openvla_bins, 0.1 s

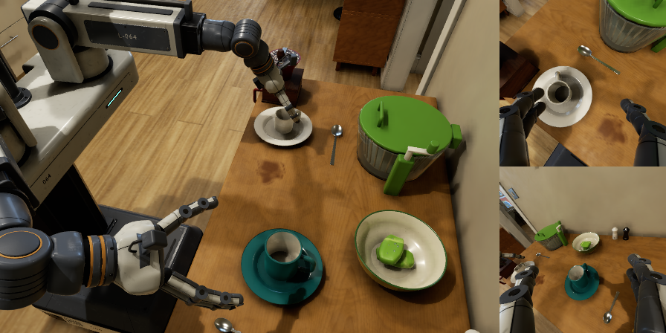R -45 121 511, 84 5 54, 24 86 -45, 126, tips 0 -75 146, 12 74 147, -12 74 147. L 104 -178 989, 46 47 76, 30 72 -63, 112, tips 0 65 146, 12 -64 146, -12 -63 147. Camera 781, 0 -67 -75

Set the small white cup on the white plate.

128 128 128 128 128 128 255 128 128 128 128 128 128 128 128 128 128 129 123 128 128 128 227 128 128 128 128 128 128 128 128 128
